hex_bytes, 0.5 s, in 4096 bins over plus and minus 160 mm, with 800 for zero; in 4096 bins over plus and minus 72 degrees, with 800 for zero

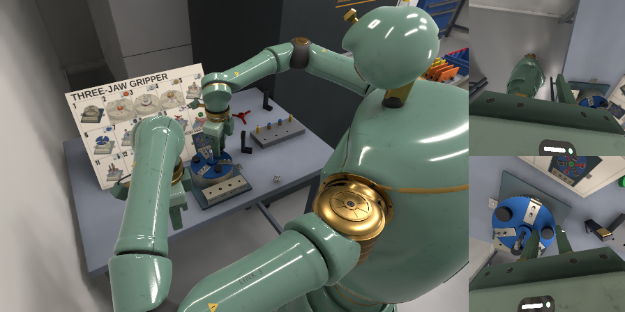R -47 595 700, 1 100 1, 37 -1 93, 31. L -129 515 384, 0 100 -1, -38 1 93, 38. Base. Camera 685, 0 67 75, 100 0 0

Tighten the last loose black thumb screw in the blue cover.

7FD803807806806165B6D800800800800800800A6B800800800
